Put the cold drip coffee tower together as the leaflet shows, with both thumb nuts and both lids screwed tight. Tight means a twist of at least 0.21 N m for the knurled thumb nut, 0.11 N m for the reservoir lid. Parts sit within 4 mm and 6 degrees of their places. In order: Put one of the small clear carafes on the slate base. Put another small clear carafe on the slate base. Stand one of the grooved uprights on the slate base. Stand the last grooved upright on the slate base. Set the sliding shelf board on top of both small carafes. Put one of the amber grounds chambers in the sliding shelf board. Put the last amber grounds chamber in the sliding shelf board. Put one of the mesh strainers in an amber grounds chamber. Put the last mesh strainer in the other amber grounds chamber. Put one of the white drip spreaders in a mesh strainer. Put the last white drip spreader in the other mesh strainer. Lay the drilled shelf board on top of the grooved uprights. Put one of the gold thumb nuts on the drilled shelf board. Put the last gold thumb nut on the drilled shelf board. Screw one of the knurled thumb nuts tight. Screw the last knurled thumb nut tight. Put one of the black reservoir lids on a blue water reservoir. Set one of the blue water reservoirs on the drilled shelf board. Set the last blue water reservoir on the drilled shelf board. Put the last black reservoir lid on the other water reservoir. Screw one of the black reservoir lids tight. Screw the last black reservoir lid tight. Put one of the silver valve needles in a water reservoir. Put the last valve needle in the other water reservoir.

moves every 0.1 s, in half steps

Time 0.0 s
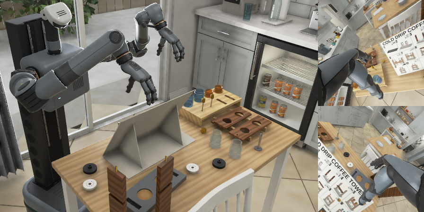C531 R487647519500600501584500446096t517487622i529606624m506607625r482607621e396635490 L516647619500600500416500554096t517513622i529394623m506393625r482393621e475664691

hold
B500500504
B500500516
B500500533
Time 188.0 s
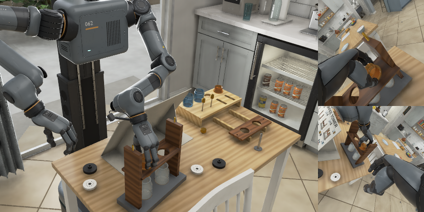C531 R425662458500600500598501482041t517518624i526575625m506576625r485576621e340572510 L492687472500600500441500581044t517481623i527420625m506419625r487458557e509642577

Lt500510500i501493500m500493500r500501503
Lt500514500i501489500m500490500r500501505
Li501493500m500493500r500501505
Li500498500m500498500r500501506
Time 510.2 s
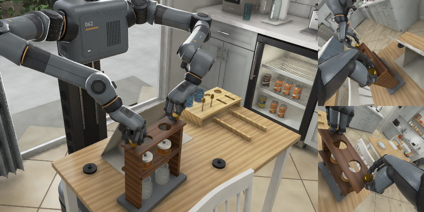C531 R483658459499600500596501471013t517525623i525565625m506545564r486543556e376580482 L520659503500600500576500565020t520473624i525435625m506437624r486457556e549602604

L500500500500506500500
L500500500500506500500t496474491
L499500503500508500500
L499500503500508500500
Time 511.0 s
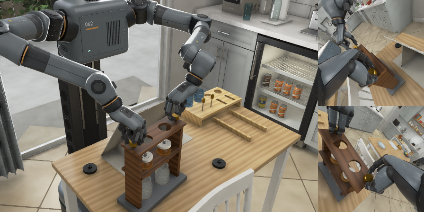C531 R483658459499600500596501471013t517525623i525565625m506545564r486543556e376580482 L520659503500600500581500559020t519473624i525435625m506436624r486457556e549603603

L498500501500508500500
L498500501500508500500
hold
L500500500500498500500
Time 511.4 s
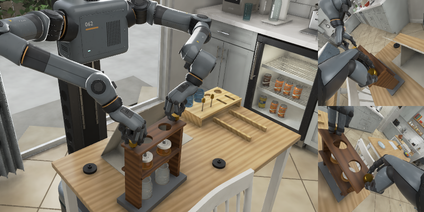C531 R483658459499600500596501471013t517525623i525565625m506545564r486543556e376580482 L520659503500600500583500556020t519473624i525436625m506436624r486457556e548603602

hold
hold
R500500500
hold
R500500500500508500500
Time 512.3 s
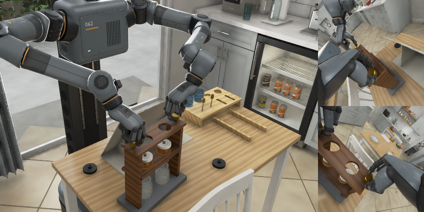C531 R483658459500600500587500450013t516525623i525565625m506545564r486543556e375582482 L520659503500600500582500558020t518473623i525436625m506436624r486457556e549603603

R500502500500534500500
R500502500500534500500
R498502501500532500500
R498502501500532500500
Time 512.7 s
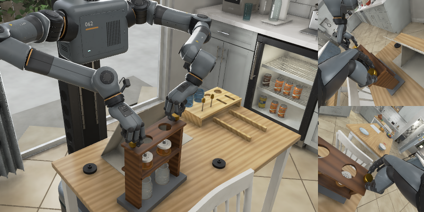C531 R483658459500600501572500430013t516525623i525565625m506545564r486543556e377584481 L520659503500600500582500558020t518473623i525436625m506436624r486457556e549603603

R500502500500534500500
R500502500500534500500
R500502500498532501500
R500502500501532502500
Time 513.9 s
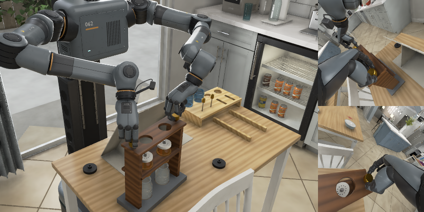C531 R482658459501600500505500400013t516525623i525565625m506545564r486543556e390590478 L520659503500600500582500558020t517473623i525436625m506436624r486457556e549603603

R500502500501532502500
R500502500501534502500
R500500500500534500500
R500502500500532500500
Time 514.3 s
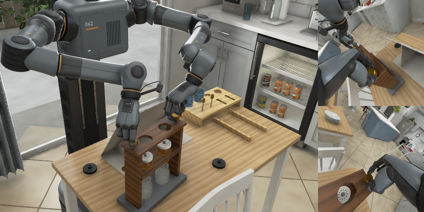C531 R482658459501600500480500402013t516525623i525565625m506545564r486543556e396592478 L520659503500600500582500558020t517473623i525436625m506436625r486457556e549603603

R501502502501532502500
R501502502501534502500
R500502500501534502500
R500502500500526500500
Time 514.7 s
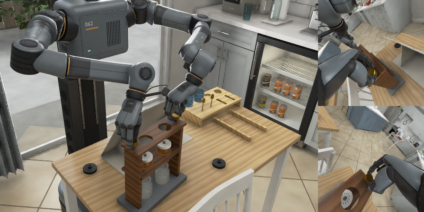C531 R482658460500600500457500410013t516525623i525565625m506545564r486543556e402594478 L520659503500600500582500558020t517473623i525436625m506436625r486457556e549603603

Rt506516496
hold
hold
Rt504514497i499490497
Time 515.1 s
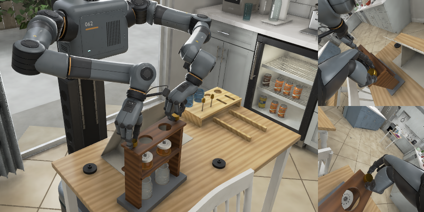C531 R482658460501600500455500411013t517525623i525565625m506545564r486543556e403595478 L520659503500600500582500558020t517473623i525436625m506436625r486457556e549603603

Rt503504500i500501501m500497510r500500501
Rt501485502i501518503m500507539r500499503
Rt500470500i503531501m500540557r500498506
Rt499465498i503532498m500557548r500498507
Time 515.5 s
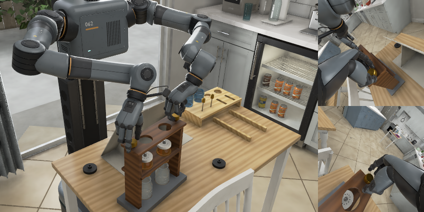C531 R482658459501600499455500411052t518506625i527589627m506560612r487541561e403595478 L520659503500600500582500558020t517473623i525436625m506435625r486457556e549603603

Ri502521497m500549522r500498507
Rt500488497i501511497m500535507r500499505
Rt500496499i501506498m500517499r500500503
Rm500509499
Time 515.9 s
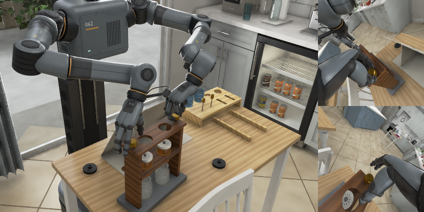C531 R482658459500600500455500411096t517488622i529605624m506605625r487540567e403595478 L520659503500600500582500558021t516473623i525436624m506435625r486457556e549603603

R501498502
R501498502500498500500t500509502i499493501m500496500
R504498499500486500500t500511501i499487501m500489500
R508498497502472499500t500511501i499485501m500488500
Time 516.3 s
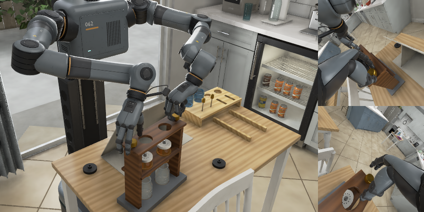C531 R483658459500600500461500408084t517497624i528595625m506599624r487540567e403595478 L520659503500600500582500558021t516473623i525436624m506435625r486457556e549603603

R506498498502456499500t500511500i499487500m500488500
R502498499500444500500t500513500i499487500m500488500e455482499
R498500501500440500500t500512500i499495500m500488500
R498500501500438500500t500505500i499495500m500490500
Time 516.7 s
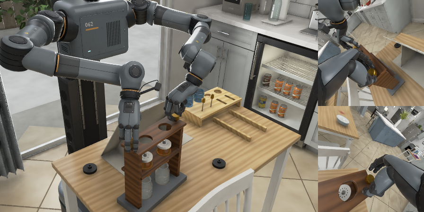C531 R483658459500600501501501400057t517510624i527583625m506585624r487540567e394592478 L520659503500600500582500558021t516473623i525436624m506435625r486457556e549603603

R498500501500438500500t500504500m500495500
R498500501502438499500t500501500i500498500m500499500
R500500500501438497500t500507500i500496500m500498500r500500498e450482509
R500500500501438497500t499500500i500499500m500499500r500500499
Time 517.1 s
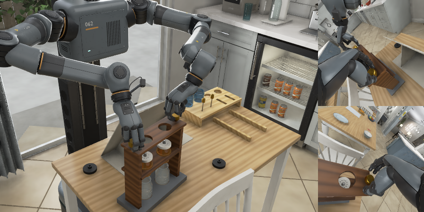C531 R483658460500600501546501411049t517514624i526579625m506581625r487540566e383589479 L520659503500600500582500558021t516473623i525436624m506435625r486457556e549603603

R498500501502438499500t500506500i500496500m500496500r500500499
R498500501500440500500t500499500i500501500m500499500r500500501
R499500498499440498500
R499500498501438497500m500501500
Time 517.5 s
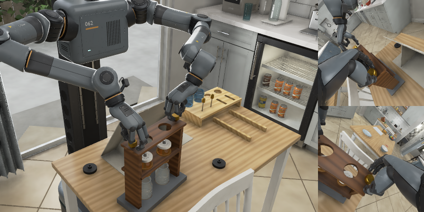C531 R483658460499600500581501441048t517514624i526579625m506579625r487540567e376586481 L520659503500600500582500558021t516473623i525436624m506435625r486457556e549603603

R499500498502438499500m500501500
R499498498502438499500 Lt497475492m500514494
R500500500502440499500
R501500497500440500500
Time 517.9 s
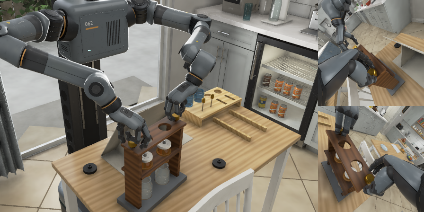C531 R483658460499600501599501483049t517514624i527580625m506580625r487540567e375583482 L520659503500600500582500558021t516473624i525436624m506436624r486457556e549603603

R501500497500438500500
R500500500500436500500
R499500503500436500500
R501500502500436500500e535522490
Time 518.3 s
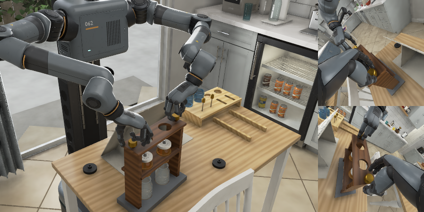C531 R483658459500600500596500529049t517514624i527580625m506580625r487540567e380585480 L520659503500600500582500558021t516473624i525436624m506436624r486457556e549603602

R501500502502438499500
R500500500502438499500
R498500501501438502500
R498500501499438503500e557514495
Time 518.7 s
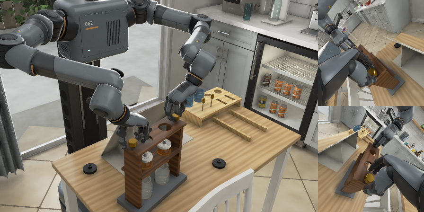C531 R483658460500600501572500569049t517514624i527580625m506580625r487540567e389590478 L520659503500600500582500558021t516473624i525436624m506436624r486457556e549603603

R500500500500436500500
R502500499500438500500
R502500499500438500500
R499500498498438501500
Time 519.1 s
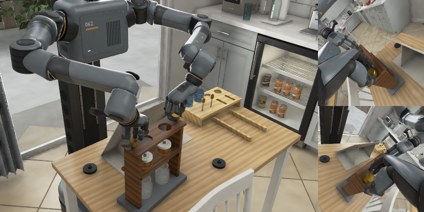C531 R483658459500600501533499594049t517514624i527580625m506580625r487540567e402594478 L520659503500600500582500558021t516473624i525436624m506436624r486457556e549603603

R500502500499438503500
R500502500499438503500e566502513 Lt499475491
R500500500498438501500
R500500500498444501500
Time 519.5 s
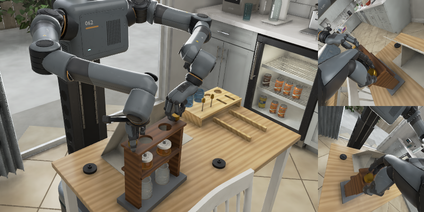C531 R483658459500600501488499599049t517514624i527580625m506580625r487540567e416595480 L520659503500600500582500558021t516473623i525436624m506436624r486457556e549602602

R500502500499466503500
hold
hold
R498500501
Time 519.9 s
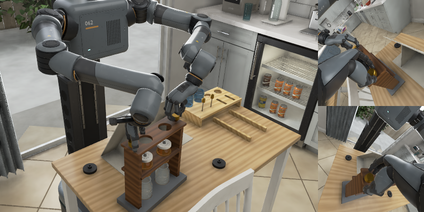C531 R483658459499600500478499598049t517514624i527580625m506580625r487540567e420596481 L520659503500600500582500558021t516473623i525436624m506436624r486457556e549602602

hold
hold
R496498501t500504500i500497500m500497500
R492498503t500505500i500495500m500495500
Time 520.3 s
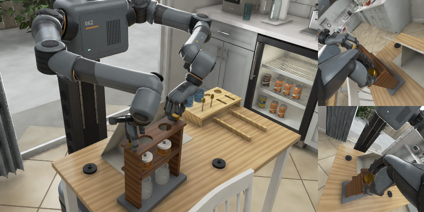C531 R482658460499600500479500598046t517515624i526578625m506578625r487540567e419596481 L520659503500600500582500558021t516473623i525436624m506436624r486457556e549603602

R492498503t500505500m500495500
Rt500504500i500495500m500495500
Rt500504500i500495500m500495500
Rt500504500i500495500m500495500
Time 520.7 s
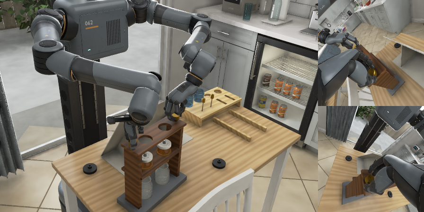C531 R482658460499600500479500598035t517521624i526572625m506572625r487540567e418595481 L520659503500600500582500558021t516473623i525436624m506436624r486457556e549603602

Rt500504500i500495500m500495500
Rt500504500i500495500m500495500
Rt500504500i500495500m500495500
Rt500505500i500495500m500495500
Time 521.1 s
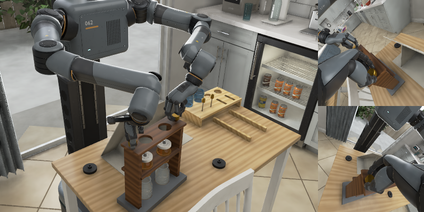C531 R482658460499600500479500598025t517524624i525566625m506566625r487540567e418596481 L520659503500600500582500558021t516473623i525436624m506436624r486457556e549603602

Rt500499500i500495500m500499500 Lt500475492
Rt500499500i500495500
R500500500500504500500t500507498i500498499m500497498r500500499
R500500500500520500500t501515497i500497499m500494498r500500497
R500502500499540498500i500496498
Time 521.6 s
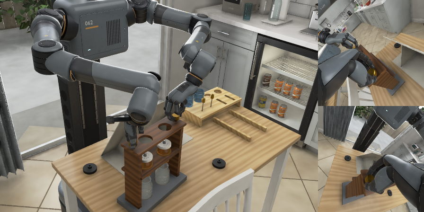C531 R482658460499600500485500599023t517525624i525564625m506565624r487540566e416596480 L520659503500600500582500558021t516473623i525436624m506436624r486457556e549603602

R500502500499550498500m500494498r500500497
R500502500500552500500i500494498m500493498r500500497
R500502500500552500500t501514496m500492497r500500497
R500502500500552500500i499493498r500500497
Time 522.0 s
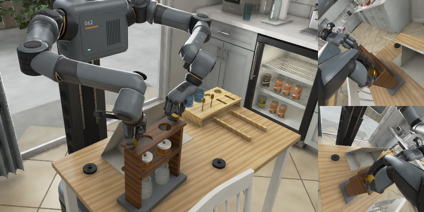C531 R482658460499600500523500597022t517526624i525564624m506566625r487540562e406596478 L520659503500600500582500557021t516473623i525436624m506436624r486457556e549603602

R500502500500550500500t502516496m500491497r500500497
R502500499502550499500
R502500499502552499500r500501498
R500502500500552500500r500501498
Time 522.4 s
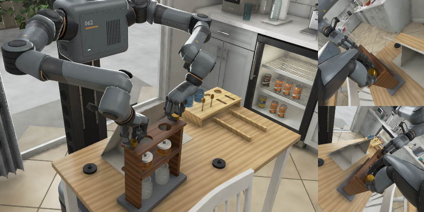C531 R482658460499600501558500582022t517526623i525564624m506565624r487541559e395595478 L520659503500600500582500557021t516473623i525436624m506436624r486457556e549603602

R500502500500550500500
R499502498500550500500
R501502497499550498500r500501499
R502502499499552498500
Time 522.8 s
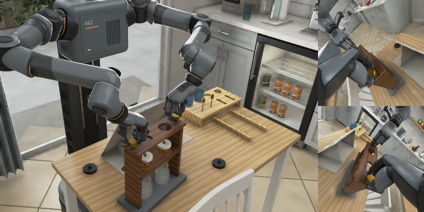C531 R482658460499600501584500555022t517526623i525564624m506565624r487542557e385592479 L520659503500600500582500557021t516473623i525436624m506436624r486457556e549603602

R500502500500552500500
R499502498500550500500
R501502497498550501500
R501502497498552501500
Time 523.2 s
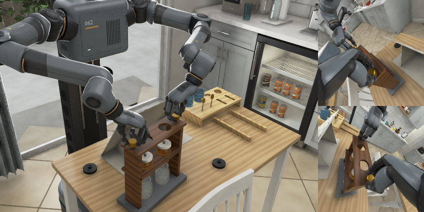C531 R483658460499600501598500519022t517526623i525564624m506565624r486542556e378588480 L520659503500600500582500557021t516473623i525436624m506436624r486457556e549603602

R499502498500552500500
R499502498500552500500
R499502498500552500500 Lt501475492
R499502498500552500500
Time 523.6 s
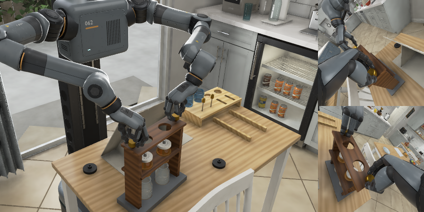C531 R483658460500600501598500481022t517526623i525564624m506565624r486542556e374587482 L520659503500600500582500557021t516473623i525436624m506436624r486457556e549603602

R499502496500552500500
R499502498500552500500
R499502498501552502500
R499502496501552502500
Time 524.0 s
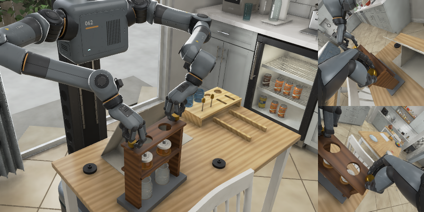C531 R483658460500600501584501446022t517526623i525564624m506565625r486542556e374590481 L520659503500600500582500557021t516473623i525436624m506436624r486457556e549603602

R499504496498552501500
R499502498498552501500
R499502498501552502500
R499502496501552502500
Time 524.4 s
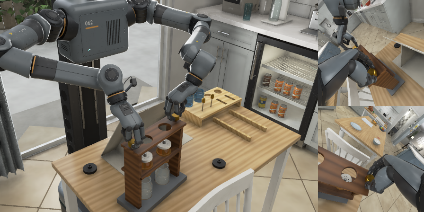C531 R483658460500600501557501418022t517526623i525564624m506565624r486542556e378594480 L520659503500600500582500557021t516473623i525436624m506435624r486457556e549603602

R497502497500550500500
R497502499500550500500
R497504499501552502500
R499502498501552502500
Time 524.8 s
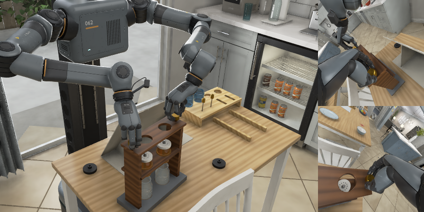C531 R483658460501600501523501403022t518526624i525564624m506565624r486542556e386598479 L520659503500600500582500557021t516473623i525436624m506435624r486457556e549603602

R497502499501552502500
R497502499501552502500
R497502499501550502500
R497502499501550502500
